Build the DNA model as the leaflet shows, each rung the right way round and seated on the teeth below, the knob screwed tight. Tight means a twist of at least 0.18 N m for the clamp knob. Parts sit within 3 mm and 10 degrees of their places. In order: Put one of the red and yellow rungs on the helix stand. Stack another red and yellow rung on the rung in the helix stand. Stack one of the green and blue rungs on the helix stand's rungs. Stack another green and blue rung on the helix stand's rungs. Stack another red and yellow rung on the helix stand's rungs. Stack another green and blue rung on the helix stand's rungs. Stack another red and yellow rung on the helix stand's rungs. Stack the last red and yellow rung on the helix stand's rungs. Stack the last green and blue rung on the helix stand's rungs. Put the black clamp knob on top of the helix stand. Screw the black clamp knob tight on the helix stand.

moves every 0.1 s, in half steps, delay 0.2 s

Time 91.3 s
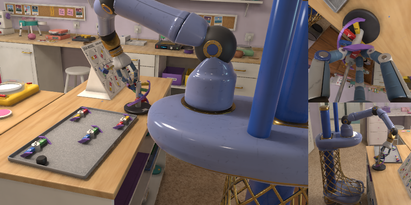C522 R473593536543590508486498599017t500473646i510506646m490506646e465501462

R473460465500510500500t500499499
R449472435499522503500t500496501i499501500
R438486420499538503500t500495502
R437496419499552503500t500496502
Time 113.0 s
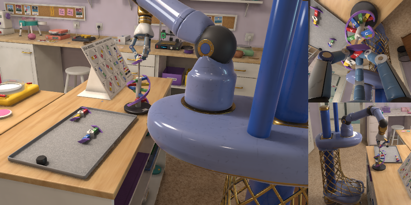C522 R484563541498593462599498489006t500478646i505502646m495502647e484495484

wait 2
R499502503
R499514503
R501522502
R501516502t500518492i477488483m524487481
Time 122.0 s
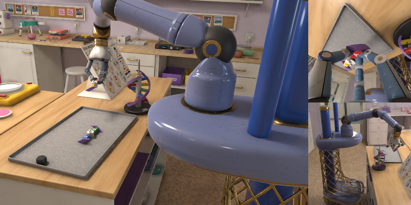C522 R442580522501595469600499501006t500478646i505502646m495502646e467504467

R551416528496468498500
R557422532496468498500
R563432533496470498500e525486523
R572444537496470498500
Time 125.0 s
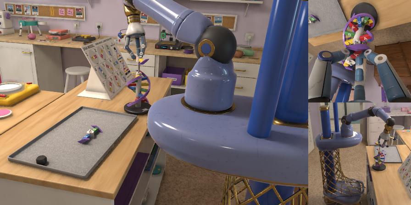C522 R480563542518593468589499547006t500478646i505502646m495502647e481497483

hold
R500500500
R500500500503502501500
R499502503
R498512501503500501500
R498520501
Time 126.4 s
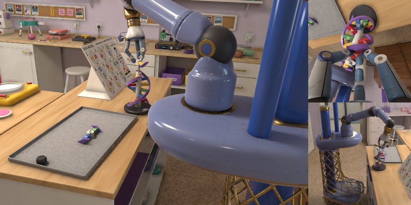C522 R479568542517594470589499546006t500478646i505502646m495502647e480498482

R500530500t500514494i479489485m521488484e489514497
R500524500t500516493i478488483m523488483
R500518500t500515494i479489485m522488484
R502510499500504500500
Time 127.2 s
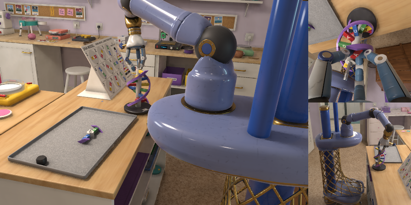C522 R480576542515594470591499541006t500478646i505502646m495502647e479502482

Ri472485476m529484475
Rt500502498i487494491m513493490
Rt500488500i505504500m495504500
Rt500488499
Rt500487500
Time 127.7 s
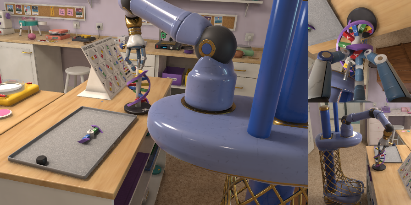C522 R480576542515594470591498541009t500475645i506502646m494502646e479502482

Rt500496501
Rt500503501
Rt500507501m499500500
hold
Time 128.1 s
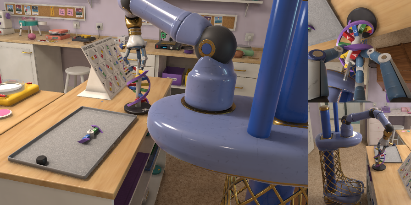C522 R480576542515594470591498541021t500467646i510506646m490506647e479502482

hold
hold
hold
R501476502
R498454504
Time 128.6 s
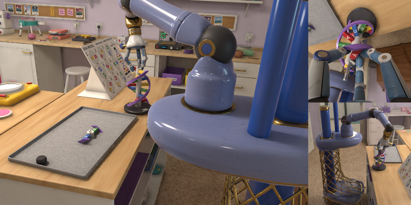C522 R480576542515594470591498541019t500471646i510506646m490506646e479502482

R471442510500504500500
R440446509500510500500
R433478481501516502500t500499500
R439512445501520502500
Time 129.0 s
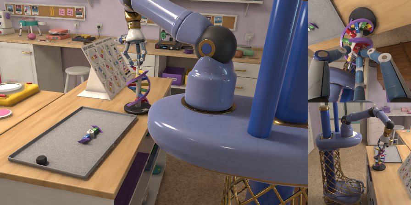C522 R475566544515594470592498539019t500471646i510506646m490506646e481500484

R451534422501524502500e451484431
R466546413501524502500
R473550409501524502500
R475548408502524499500
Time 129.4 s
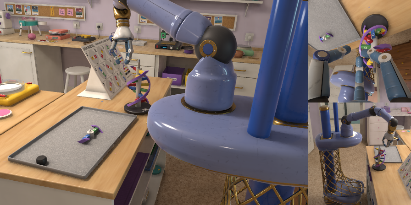C522 R463570531509595469597499524020t500470646i510506646m490506646e472496470

R474550411502524499500
R472550412500524500500e472496428
R473550414500524500500e476500431
R474550415502524499500e482500432
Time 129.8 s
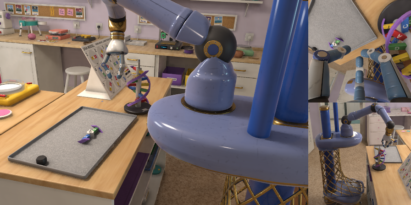C522 R457581511502595469600499505020t500470646i510506646m490506646e465493453

R475550413503524501500e484500433
R472550412501522502500e487502434
R474550411502522499500
R476552410502522499500
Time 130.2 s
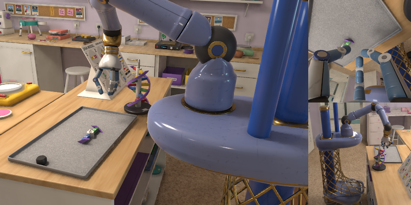C522 R451593491496595470599500487020t500470646i510506646m490506646e462493439

R480558421500520500500
R486566436500514500500
R490560462e486532480
R494544485501502502500e487532494
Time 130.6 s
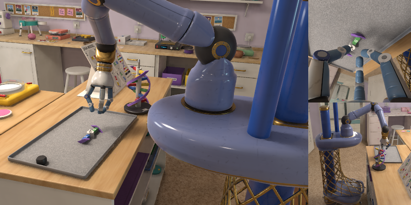C522 R446606473492596472596499471020t500470646i510506646m490506646e460496427

R498524497
hold
R500500500500500500500
hold
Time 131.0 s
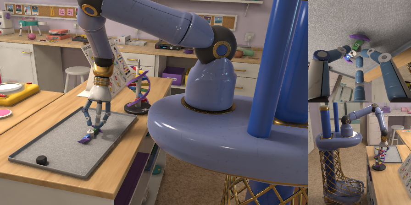C522 R445614470491596472595500469020t500470646i510506646m490506646e458501427

R500502500
R501514502
R499530503
R500532504
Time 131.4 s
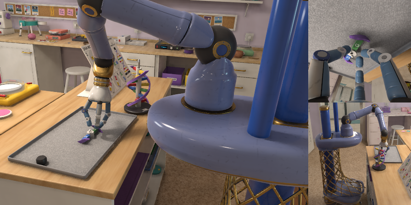C522 R445615470492596472595500469020t500470646i510506646m490506646e458502427

R501526502
R500514500
R500504500
Ri501500501
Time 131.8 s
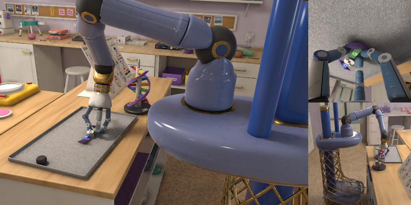C522 R445621470492596472595499469019t500470646i509506646m490506646e457505429

Ri502500502
Rt500502500i499499501m502499500
Rt500505500i497498500m504498500
Ri496497500
Rt500505500m504498500
Rt500505500i497498500m504498500
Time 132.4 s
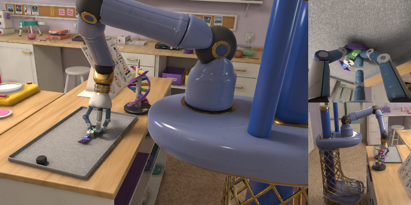C522 R445621470492596472595500469012t500474646i506504646m492504647e457505429

R500500500t500505500
R500498500t500504498i494496496m507496495
R502484499t500513494i483490488m518490487
R502466499t500519490i475486480m525486479
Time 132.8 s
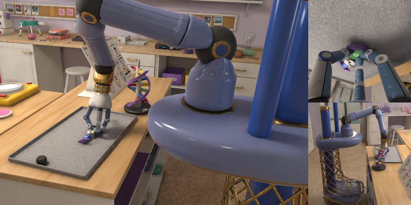C522 R445621470492596472595500469009t500476647i506504647m493504648e457505429

R500452500t500515493i480489485m520489485
R500448500t500515493i480489485m521489485e512468484
R500466500t500516493i479488484m522488484
Rt500519491i476487481m524487481
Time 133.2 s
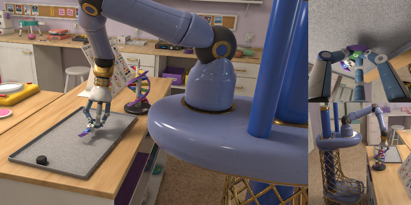C522 R445611470491596473595500469007t500478646i505502646m494502646e459498426

Rt500517492i478488483m523488483
Rt500515493i480489485m521489485
R501496502
R506480518500498500500
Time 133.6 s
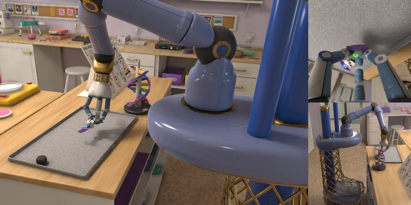C522 R445610470492596472595500469006t500478646i505502646m494502646e459498426

R513460534500492500500
R521438553499476498500
R526424566499458498500
R527418570498448501500t500517492i478488483m523488482e514476540
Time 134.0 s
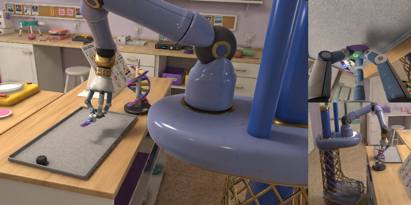C522 R448602477494596472597499478006t500478646i505502646m494502646e461494430

R527418570498446501500t500520491i475486480m526486480
R529420571499444498500t500522489i473485477m528485476
R530418573499442498500
R531418570499444498500
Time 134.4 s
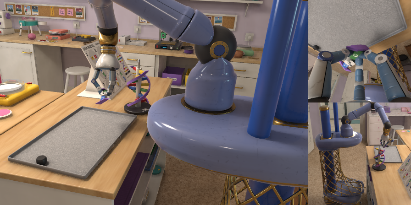C522 R454583493506596471598500519006t500478646i505502646m495502646e465488440

R531416570499444498500
R529420571499444498500e518488540
R530426575499442498500e518492543
R534438582499442498500e519496549
